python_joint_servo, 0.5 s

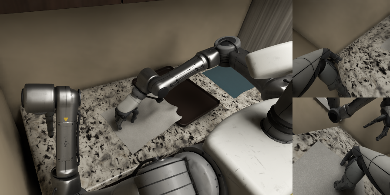R joints 79 35 -92 109 82 -35 -10, 526 78 15, 4 1 -100, -15 99 0, 37, tips 12 10 134, 16 80 135, 7 47 80, -11 43 71. L joints 24 26 9 129 27 -115 15, 560 374 142, 0 0 -100, -100 0 0, 104, tips 9 10 133, 25 -112 135, 7 -113 135, -11 -113 131. Torso joints 790. Camera -47 414 766, 61 -45 -66, -51 -85 11
right.servo_j([1.386, 0.618, -1.598, 1.908, 1.437, -0.602, -0.180])
right.gripper.move(0.037)
right.move_thumb(0.012, 0.010, 0.134)
right.move_index(0.016, 0.080, 0.135)
right.move_middle(0.007, 0.047, 0.080)
right.move_ring(-0.011, 0.043, 0.071)
left.servo_j([0.424, 0.448, 0.159, 2.248, 0.464, -2.012, 0.265])
left.gripper.move(0.104)
left.move_thumb(0.009, 0.010, 0.133)
left.move_index(0.025, -0.112, 0.135)
left.move_middle(0.007, -0.113, 0.135)
left.move_ring(-0.011, -0.113, 0.131)
torso.move(0.790)

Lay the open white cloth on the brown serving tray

right.servo_j([1.392, 0.529, -1.608, 1.852, 1.403, -0.592, -0.125])
right.gripper.move(0.017)
right.move_thumb(0.013, 0.019, 0.134)
right.move_index(0.017, 0.076, 0.135)
right.move_middle(0.007, 0.047, 0.074)
right.move_ring(-0.011, 0.043, 0.065)
left.servo_j([0.429, 0.449, 0.160, 2.245, 0.467, -2.015, 0.266])
torso.move(0.789)
